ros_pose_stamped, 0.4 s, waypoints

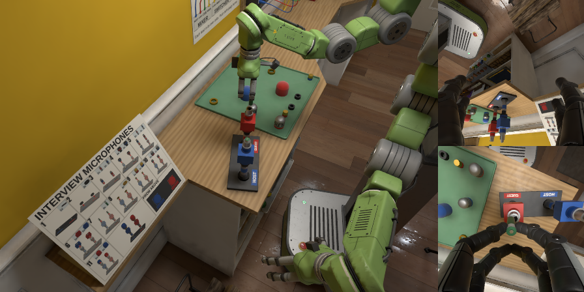R 501 15 269, -1 0 -100, -8 100 0, 8, tips 19 -11 146, 18 13 146, -18 5 145, -18 -5 145. L 304 503 181, 26 -43 -87, 85 52 0, 126, tips 18 74 147, 18 -74 147, -18 -74 147, -18 74 147. Base. Camera 435 830 946, 12 -64 -76, -98 -20 0
right_pose: {position: {x: 0.5010, y: 0.0151, z: 0.2694}, orientation: {x: 0.042, y: -0.999, z: 0.002, w: 0.003}}
right_gripper: {position: 0.0076}
right_thumb: {thumb_x: 0.0189, thumb_y: -0.0108, thumb_z: 0.1463}
right_index: {index_x: 0.0184, index_y: 0.0128, index_z: 0.1463}
right_middle: {middle_x: -0.0184, middle_y: 0.0051, middle_z: 0.1450}
right_ring: {ring_x: -0.0184, ring_y: -0.0054, ring_z: 0.1451}
left_pose: {position: {x: 0.3041, y: 0.5032, z: 0.1810}, orientation: {x: 0.471, y: 0.843, z: -0.125, w: 0.227}}
left_gripper: {position: 0.1261}
left_thumb: {thumb_x: 0.0184, thumb_y: 0.0740, thumb_z: 0.1466}
left_index: {index_x: 0.0184, index_y: -0.0741, index_z: 0.1465}
left_middle: {middle_x: -0.0184, middle_y: -0.0741, middle_z: 0.1465}
left_ring: {ring_x: -0.0184, ring_y: 0.0741, ring_z: 0.1465}
base: {forward: 0.0000, left: 0.0000, turn_left: 0.000}

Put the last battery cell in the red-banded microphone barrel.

right_pose: {position: {x: 0.5046, y: 0.0208, z: 0.2615}, orientation: {x: 0.042, y: -0.999, z: 0.000, w: 0.000}}
right_gripper: {position: 0.0000}
right_thumb: {thumb_x: 0.0189, thumb_y: 0.0046, thumb_z: 0.1393}
right_index: {index_x: 0.0184, index_y: -0.0102, index_z: 0.1353}
right_middle: {middle_x: -0.0184, middle_y: -0.0136, middle_z: 0.1352}
right_ring: {ring_x: -0.0184, ring_y: 0.0135, ring_z: 0.1352}
left_pose: {position: {x: 0.3040, y: 0.5029, z: 0.1811}, orientation: {x: 0.471, y: 0.843, z: -0.125, w: 0.227}}
base: {forward: 0.0001, left: 0.0001, turn_left: 0.000}
